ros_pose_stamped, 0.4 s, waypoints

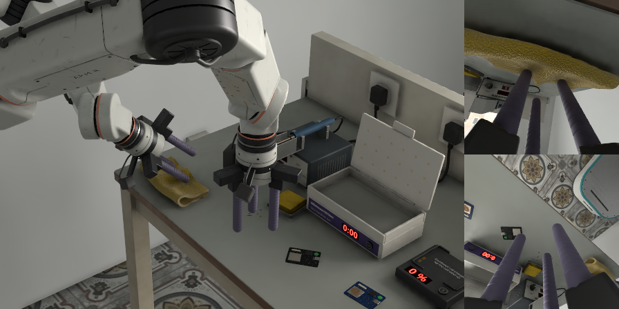R 490 -363 96, 0 0 -100, -100 7 0, 54. L 545 -59 30, 71 -5 -71, -29 89 -35, 52. Camera -214 -1190 919, 52 66 -54, 79 -62 1
right_pose: {position: {x: 0.4898, y: -0.3628, z: 0.0963}, orientation: {x: -0.682, y: 0.732, z: 0.000, w: 0.001}}
right_gripper: {position: 0.0543}
left_pose: {position: {x: 0.5452, y: -0.0589, z: 0.0297}, orientation: {x: -0.206, y: 0.900, z: -0.111, w: 0.367}}
left_gripper: {position: 0.0520}

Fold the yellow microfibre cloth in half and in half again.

right_pose: {position: {x: 0.4894, y: -0.3626, z: 0.0964}, orientation: {x: -0.682, y: 0.731, z: 0.000, w: 0.001}}
left_pose: {position: {x: 0.5440, y: -0.0588, z: 0.0270}, orientation: {x: -0.206, y: 0.900, z: -0.111, w: 0.367}}
left_gripper: {position: 0.0420}
